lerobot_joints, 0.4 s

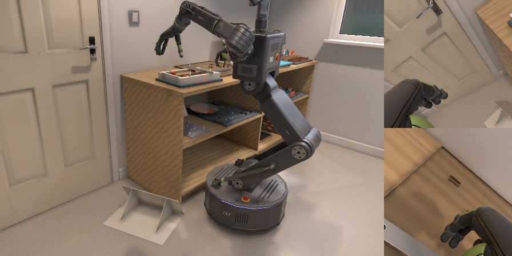R joints 113 85 -116 114 65 -59 46, 456 -414 877, 0 0 -100, 99 -17 0, 40, tips 15 19 124, 24 74 126, 6 75 125, -9 40 65, -21 39 59. L joints 67 121 -38 125 110 -72 14, 282 431 1057, 0 0 -100, -100 0 0, 96, tips 15 12 123, 21 -106 124, 4 -106 125, -13 -107 122, -28 -104 102. Torso joints 321. Base. Camera -586 1580 1254, 50 -78 -37, -83 -55 3
{"right_j1.pos": 113.1, "right_j2.pos": 85.0, "right_j3.pos": -115.8, "right_j4.pos": 114.0, "right_j5.pos": 65.0, "right_j6.pos": -58.9, "right_j7.pos": 46.3, "right_grip.pos": 42, "right_thumb_x.pos": 14.8, "right_thumb_y.pos": 19.1, "right_thumb_z.pos": 124.3, "right_index_x.pos": 24.1, "right_index_y.pos": 74.2, "right_index_z.pos": 125.6, "right_middle_x.pos": 6.5, "right_middle_y.pos": 74.6, "right_middle_z.pos": 125.5, "right_ring_x.pos": -9.5, "right_ring_y.pos": 40.0, "right_ring_z.pos": 65.5, "right_little_x.pos": -21.5, "right_little_y.pos": 38.7, "right_little_z.pos": 59.1, "left_j1.pos": 66.6, "left_j2.pos": 120.8, "left_j3.pos": -37.8, "left_j4.pos": 125.2, "left_j5.pos": 109.8, "left_j6.pos": -72.0, "left_j7.pos": 14.4, "left_grip.pos": 100, "left_thumb_x.pos": 15.1, "left_thumb_y.pos": 12.0, "left_thumb_z.pos": 123.1, "left_index_x.pos": 21.1, "left_index_y.pos": -105.7, "left_index_z.pos": 124.2, "left_middle_x.pos": 4.0, "left_middle_y.pos": -106.2, "left_middle_z.pos": 125.3, "left_ring_x.pos": -12.5, "left_ring_y.pos": -106.9, "left_ring_z.pos": 121.5, "left_little_x.pos": -28.1, "left_little_y.pos": -104.4, "left_little_z.pos": 102.2, "t1.pos": 321.5, "forward.pos": 0.0, "left.pos": 0.0, "turn_left.pos": 0.0}

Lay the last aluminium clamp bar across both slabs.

{"right_j1.pos": 109.0, "right_j2.pos": 84.5, "right_j3.pos": -117.5, "right_j4.pos": 113.7, "right_j5.pos": 60.8, "right_j6.pos": -54.3, "right_j7.pos": 49.4, "right_grip.pos": 42, "right_thumb_x.pos": 14.9, "right_thumb_y.pos": 18.9, "right_thumb_z.pos": 124.4, "right_index_x.pos": 24.2, "right_index_y.pos": 74.2, "right_index_z.pos": 125.6, "right_middle_x.pos": 6.6, "right_middle_y.pos": 74.1, "right_middle_z.pos": 125.4, "right_ring_x.pos": -9.5, "right_ring_y.pos": 40.1, "right_ring_z.pos": 65.0, "right_little_x.pos": -21.3, "right_little_y.pos": 38.7, "right_little_z.pos": 59.3, "left_j1.pos": 66.7, "left_j2.pos": 120.8, "left_j3.pos": -37.8, "left_j4.pos": 125.2, "left_j5.pos": 109.8, "left_j6.pos": -72.0, "left_j7.pos": 14.4, "left_grip.pos": 100, "left_thumb_x.pos": 15.1, "left_thumb_y.pos": 12.0, "left_thumb_z.pos": 123.1, "left_index_x.pos": 21.1, "left_index_y.pos": -105.7, "left_index_z.pos": 124.2, "left_middle_x.pos": 4.0, "left_middle_y.pos": -106.2, "left_middle_z.pos": 125.3, "left_ring_x.pos": -12.5, "left_ring_y.pos": -106.9, "left_ring_z.pos": 121.5, "left_little_x.pos": -28.1, "left_little_y.pos": -104.4, "left_little_z.pos": 102.2, "t1.pos": 321.5, "forward.pos": 0.0, "left.pos": -0.1, "turn_left.pos": 0.0}
